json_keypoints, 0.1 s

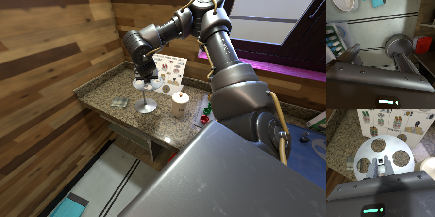R 582 -372 253, 55 -40 -73, -59 -80 0, 19. L 338 459 241, 0 0 -100, 0 -100 0, 110. Base. Head -43 47. Camera 109 -53 602, 50 -47 -73, -68 -73 0
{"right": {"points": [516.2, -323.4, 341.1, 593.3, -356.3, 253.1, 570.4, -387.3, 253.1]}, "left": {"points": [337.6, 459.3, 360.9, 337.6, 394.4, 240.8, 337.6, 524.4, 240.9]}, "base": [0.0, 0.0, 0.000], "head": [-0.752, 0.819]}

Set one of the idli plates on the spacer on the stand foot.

{"right": {"points": [535.0, -286.5, 330.0, 598.6, -338.6, 242.0, 583.9, -352.6, 242.0]}, "left": {"points": [337.1, 458.6, 361.2, 337.1, 393.6, 241.2, 337.1, 523.6, 241.2]}, "base": [0.1, 0.0, 0.000], "head": [-0.750, 0.820]}
